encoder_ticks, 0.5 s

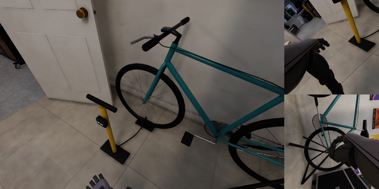R joints -30 -4 96 47 26 -90, 344 -328 315, 56 -66 -50, 81 30 50, 0, tips 33 78 95, 26 110 121, 5 41 64, -11 37 59, -27 36 54. L joints -20 -3 127 139 89 -116, 319 268 382, 3 6 -100, -32 -94 -7, 96, tips 15 32 112, 28 -125 111, 5 -126 112, -18 -126 108, -43 -118 90. Torso joints 57. Base. Head 26 42. Camera 235 37 1178, 67 33 -67, 44 -90 0
1711,2008,3141,2578,2345,1027,0,33,78,95,26,110,121,5,41,64,-11,37,59,-27,36,54,1815,2008,3493,3631,3061,725,96,15,32,112,28,-125,111,5,-126,112,-18,-126,108,-43,-118,90,57,0,0,2048,2345,2525

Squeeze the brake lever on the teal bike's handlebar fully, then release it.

1711,2008,3141,2578,2345,1026,0,33,78,95,27,110,121,5,41,64,-11,37,59,-27,36,54,1944,2003,3601,3600,3155,616,96,15,27,116,28,-119,115,5,-122,116,-18,-121,112,-42,-116,93,57,0,0,2048,2344,2525
